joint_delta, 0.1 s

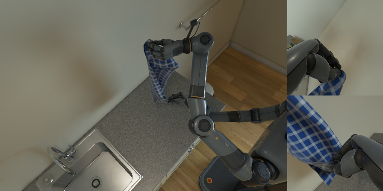R joints 20 4 -39 84 -59 -34 157, 657 81 1123, 65 75 -13, 76 -64 8, 0, tips 15 37 124, 24 50 125, 6 50 125, -13 48 121. L joints 107 31 -62 60 8 -105 147, 714 145 1644, 96 22 -16, 20 -97 -13, 0, tips 15 -39 123, 24 -52 125, 6 -50 125, -13 -47 121. Torso joints 782. Camera 250 567 2276, 42 -30 -86, -71 -70 -11

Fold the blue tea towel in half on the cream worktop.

R483579499618615458341500t506536482i498479489m500488493r500500500 L484538521496528513470501t506467483i498519490m500512493r500499500 T499
